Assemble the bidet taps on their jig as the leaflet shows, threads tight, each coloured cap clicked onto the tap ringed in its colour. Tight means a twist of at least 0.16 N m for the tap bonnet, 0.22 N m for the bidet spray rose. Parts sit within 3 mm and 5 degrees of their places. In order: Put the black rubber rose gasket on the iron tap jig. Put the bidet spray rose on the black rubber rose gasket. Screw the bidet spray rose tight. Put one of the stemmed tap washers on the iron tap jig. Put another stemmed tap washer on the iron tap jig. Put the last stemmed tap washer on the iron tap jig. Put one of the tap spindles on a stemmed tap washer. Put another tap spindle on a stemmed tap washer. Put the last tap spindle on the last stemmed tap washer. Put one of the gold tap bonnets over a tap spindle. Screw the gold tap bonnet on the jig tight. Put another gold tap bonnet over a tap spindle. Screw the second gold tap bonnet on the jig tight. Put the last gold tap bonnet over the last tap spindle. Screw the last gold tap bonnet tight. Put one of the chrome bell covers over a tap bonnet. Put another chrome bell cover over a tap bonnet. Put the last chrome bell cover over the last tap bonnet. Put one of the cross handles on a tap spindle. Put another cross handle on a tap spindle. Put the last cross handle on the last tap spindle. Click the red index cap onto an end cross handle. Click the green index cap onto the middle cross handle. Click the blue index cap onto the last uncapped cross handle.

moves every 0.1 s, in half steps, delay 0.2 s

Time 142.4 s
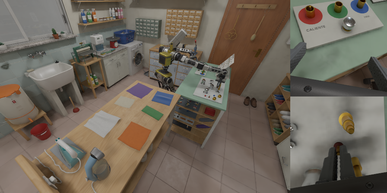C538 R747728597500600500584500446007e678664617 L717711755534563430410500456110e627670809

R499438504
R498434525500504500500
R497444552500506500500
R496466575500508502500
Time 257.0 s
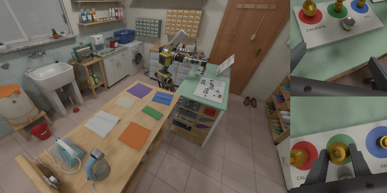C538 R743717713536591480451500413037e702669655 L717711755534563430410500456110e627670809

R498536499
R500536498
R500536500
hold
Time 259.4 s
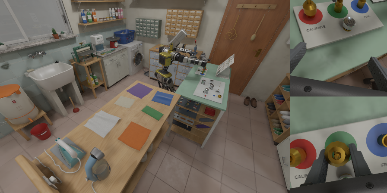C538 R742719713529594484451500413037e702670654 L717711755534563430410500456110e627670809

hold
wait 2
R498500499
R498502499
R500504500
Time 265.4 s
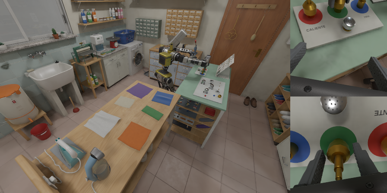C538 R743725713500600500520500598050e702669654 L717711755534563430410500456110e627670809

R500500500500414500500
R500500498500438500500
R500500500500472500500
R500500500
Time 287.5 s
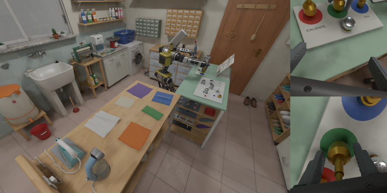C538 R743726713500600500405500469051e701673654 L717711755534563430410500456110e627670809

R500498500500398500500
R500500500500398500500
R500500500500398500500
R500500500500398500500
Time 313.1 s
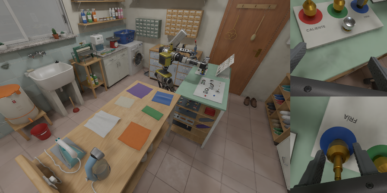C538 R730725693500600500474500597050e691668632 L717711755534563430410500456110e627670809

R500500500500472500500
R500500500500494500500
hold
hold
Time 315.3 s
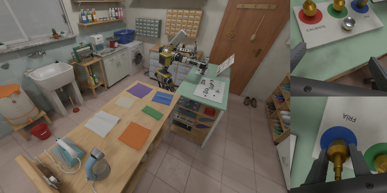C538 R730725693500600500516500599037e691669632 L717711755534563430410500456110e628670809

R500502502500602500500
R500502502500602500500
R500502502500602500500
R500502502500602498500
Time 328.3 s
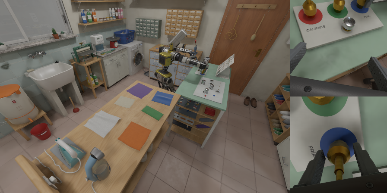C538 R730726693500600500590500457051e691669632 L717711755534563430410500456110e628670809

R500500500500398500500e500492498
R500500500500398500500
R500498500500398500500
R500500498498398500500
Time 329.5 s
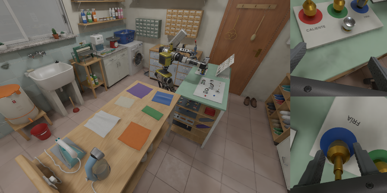C538 R730725693500600500475500597051e691669632 L717711755534563430410500456110e628670809

hold
R500500500500502500496
hold
R500500500500500500500
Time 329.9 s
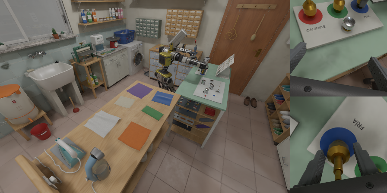C538 R730725693500600500463500593051e691669632 L717711755534563430410500456110e628670809

hold
R500500500500500500496
hold
R500500500500500500496
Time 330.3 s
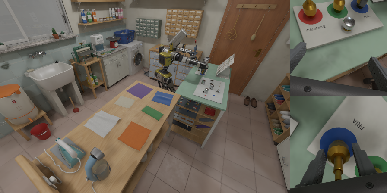C538 R730725693500600500463500593043e691669632 L717711755534563430410500456110e628670809

hold
R500500500500500500496
hold
R500500500500500500496
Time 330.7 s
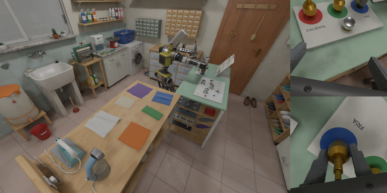C538 R730725692500600500463500593037e691669632 L717711755534563430410500456110e627670809

hold
R500500500500512500500
R500500500500530500500
R500500502500556500500
R500500502500580500500
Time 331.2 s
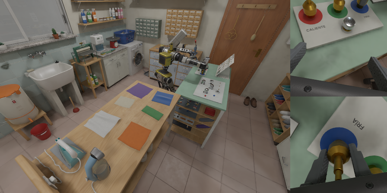C538 R730725692500600500469500595037e691669632 L717711755534563430410500456110e627670809

R500500502500594500500e502494501
R500500502500598500500
R500500502500598500500
R500500502500598500500
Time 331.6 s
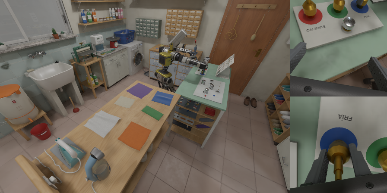C538 R730726693500600500530500595037e691668632 L717711755534563430410500456110e628670809

R502500500500600500500
R502500500500600500500
R500502500500598500500
R500502500500598498500
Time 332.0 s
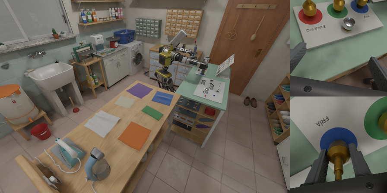C538 R730726693500600500587500550037e691669632 L717711755534563430410500456110e627670809

R500502500500598500500
R500502500500600500500
R500502500500600500500e500494498
R500502500500598500500
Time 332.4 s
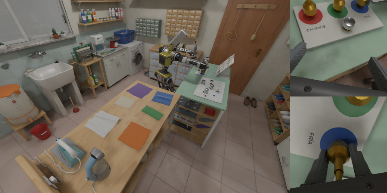C538 R730726693500600500599500487037e691669632 L717711755534563430410500456110e627670809

R500502500500598500500
R500502500500598500500
R500502500500600500500
R500502500500600500500
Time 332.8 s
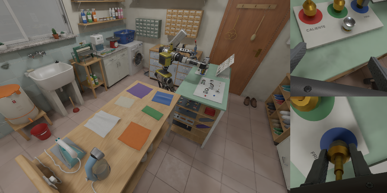C538 R730726693500600500556500417037e691669632 L717711755534563430410500456110e627670809

R500502500500598500500
R500502500500598500500
R500502500500598500500
R499502502500598500500
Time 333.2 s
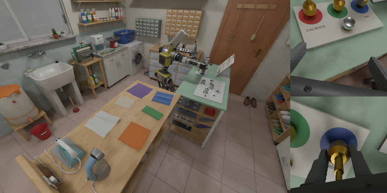C538 R731726693500600500485500401037e691670632 L717711755534563430410500456110e627670809

R499502502500600500500
R499502502500600500500e500496500
R498502500500598500500e500494500
R499504502500598500500
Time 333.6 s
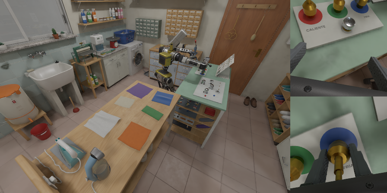C538 R730726692500600500428500431037e691670632 L717711755534563430410500456110e628670809

R499504502500588500500
R499504502500568500500
R499504502500542500500
R500504502500518500500
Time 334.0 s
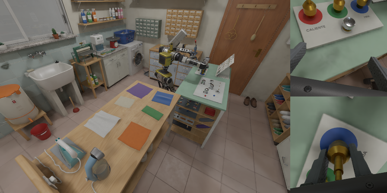C538 R730726692500600500400500502037e691669632 L717711755534563430410500456110e628670809

hold
hold
R500504502500498500514
hold
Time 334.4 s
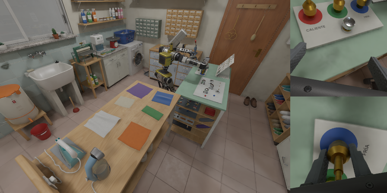C538 R730726692500600500401500515037e691670632 L716711755534563430410500456110e627670809

hold
hold
R500498500500496500500
R500498500500468500500
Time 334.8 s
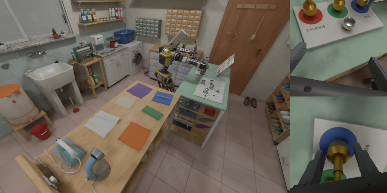C538 R730726693500600500401500514051e691670632 L717711755534563430410500456110e627670809

R500498500500436500500
R500500500500416500500
R500500500500404500500
R500500500500400500500
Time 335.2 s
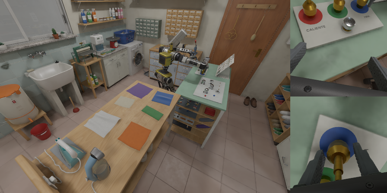C538 R730726693500600500402500482051e691670632 L717711755534563430410500456110e627670809

R500500500500398500500
R500500500500398500500
R500500500500398500500e502492500
R500500500500398500500
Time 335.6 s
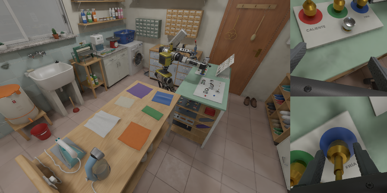C538 R730726693500600500441500419051e691670632 L717711755534563430410500456110e627670809

R500498500500398500500
R500498500500398500500
R500500500500398500500
R500500500500398500500
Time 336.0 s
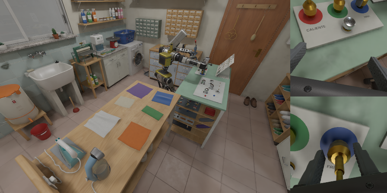C538 R730726693500600500505500400051e691669632 L717711755534563430410500456110e627670809

R500500500500398500500
R500500500500400500500
R500500500500400500500
R500498500500398500500
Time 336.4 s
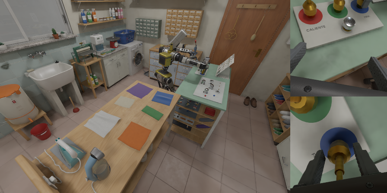C538 R730726693500600500579500439051e691669632 L717711755534563430410500456110e627670809

R500498500500400500500e500492500
R500500500500408500500
R502500500500424500500
R501502498500456500500
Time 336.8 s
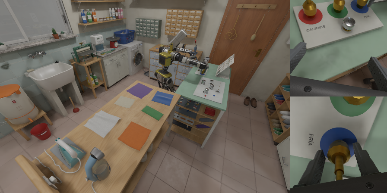C538 R730725693500600500600500510051e691668632 L717711755534563430410500456110e628670809

R500500500500484500500
hold
R500500500500500500496
R500500500
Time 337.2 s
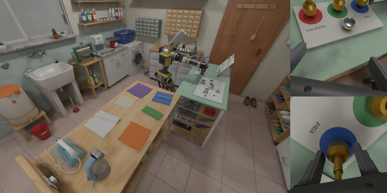C538 R730726693500600500593500537051e691668632 L717711755534563430410500456110e627670809

R500500500500502500496
R500500500500502500496
R500500500500500500496
R500500500500500500496
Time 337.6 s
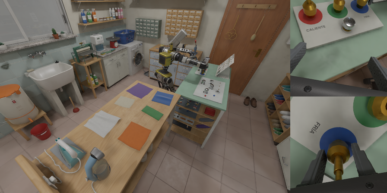C538 R730726693500600500593500537045e691668632 L717711755534563430410500456110e628670809

R500500500500500500496
R500500500500500500496
R500500500500500500496
hold
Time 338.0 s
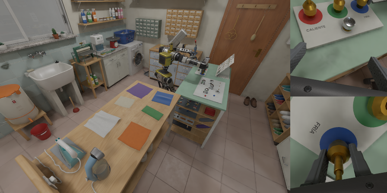C538 R730726693500600500593500537037e691668632 L717711755534563430410500456110e628670809

R500500500500504500500
R500500500500522500500
R500500500500544500500
R500500500500572500500
R500500500500594500500
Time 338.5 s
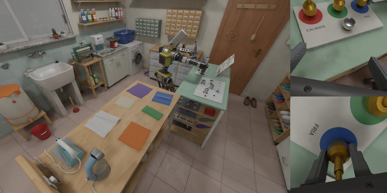C538 R730726693500600500598500521037e691669632 L717711755534563430410500456110e627670809

R500500500500602500500
R500500500500604500500
R500500500500604500500
R500500500500604500500
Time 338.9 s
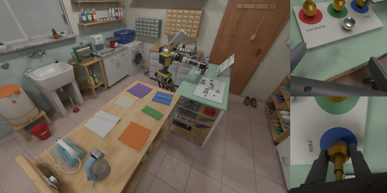C538 R730726693500600500591500458037e691669632 L717711755534563430410500456110e627670809

R500500500500604500500e500494498
R500500500500604500500
R500500500500604500500
R500500502500604500500
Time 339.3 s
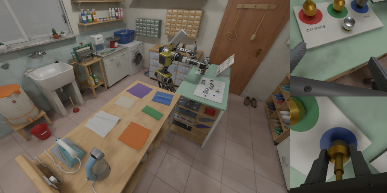C538 R730726693500600500525500403037e691669632 L717711755534563430410500456110e628670809

R500500502500604500500
R500500502500604498500
R500502502500604498500
R500502502500600500500
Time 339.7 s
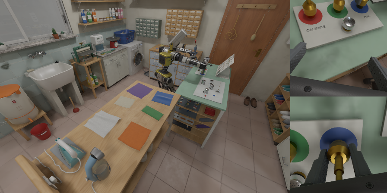C538 R730726693500600500457500410037e691669632 L717711755534563430410500456110e627670809

R499502502500582500500
R499502502500560500500
R500502502500534500500
R500500500500514500506
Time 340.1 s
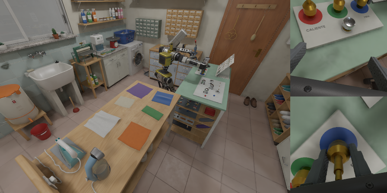C538 R730726693500600500411500455038e691670632 L717711755534563430410500456110e627670809

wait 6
R500502498
hold
hold
R500502498500502500490
hold
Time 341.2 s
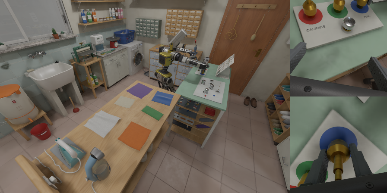C538 R730726693500600500407500463038e691670632 L717711755534563430410500456110e627670809

hold
R501502498500506500500
R501502496
R501502496500508500500
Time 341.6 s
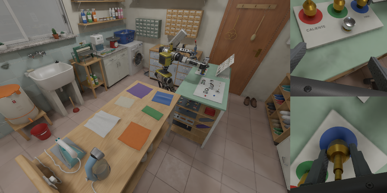C538 R730726693500600500407500464038e691670632 L717711755534563430410500456110e627670809

hold
hold
R499502496500504500517
hold
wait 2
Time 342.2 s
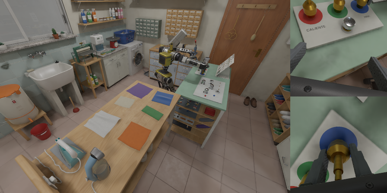C538 R730726693500600500406500466038e691670632 L717711755534563430410500456110e627670809

hold
hold
hold
hold
hold
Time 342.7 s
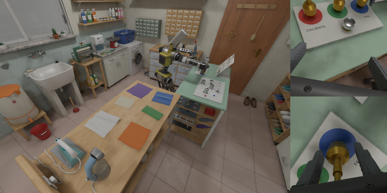C538 R730726692500600500406500467055e691670632 L717711755534563430410500456110e628670809

hold
hold
hold
R500500502
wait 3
R500488502
R500474502
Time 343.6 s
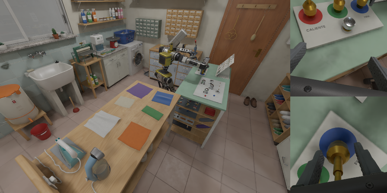C538 R730726692500600500406500467055e691670632 L717711755534563430410500456110e628670809

R500454502
R500438500e505480503
R499422496
R495418489498498500505
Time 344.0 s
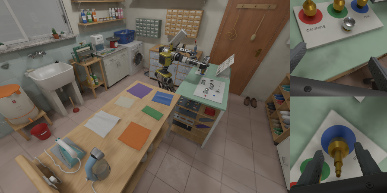C538 R730721693500600500406500467055e691669632 L717711755534563430410500456110e628670809

R486440462495490497500
R478466435490482494500
R472486420489476490500
R471496417489474490500
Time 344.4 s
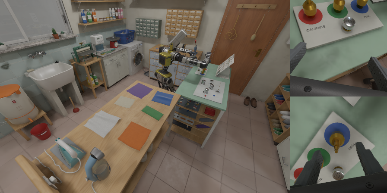C538 R729705689501600498407500464060e690665630 L717711756534563430410500456110e627670809

R472500414488476493500
R474498412488476493500
R474500412487474491500
R472502412487474491505
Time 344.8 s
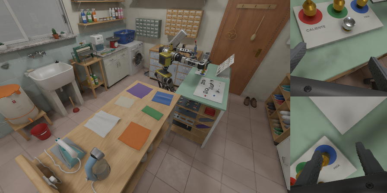C538 R722703668510599490416503445060e674661614 L717711755534563430410500456110e627670809

R471502410488476493500e410488454
R469500411488476493500
R469498411487476491500
R470500413487476491500
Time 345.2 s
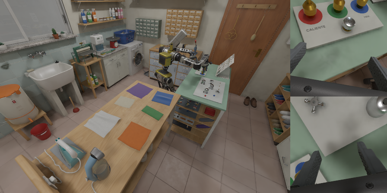C538 R717703651518597485427503432065e659658606 L717711755534563430410500456110e627670809

R474516420490476492500
R480532427490476492504e409500492
R487542441492480492500
R494546460494486493497
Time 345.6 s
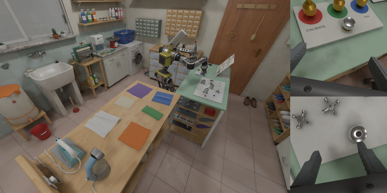C538 R710704632528594481441501419065e637655600 L717711755534563430410500456110e627670809

R498536476497492495500
R498522484499496496500
R498510490500498498500
R500504498
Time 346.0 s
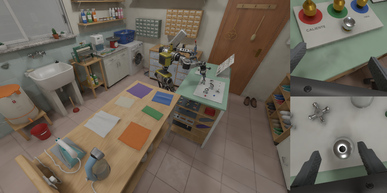C538 R709713623535592480451500413066e626656600 L717711755534563430410500456110e627670809

hold
hold
hold
hold
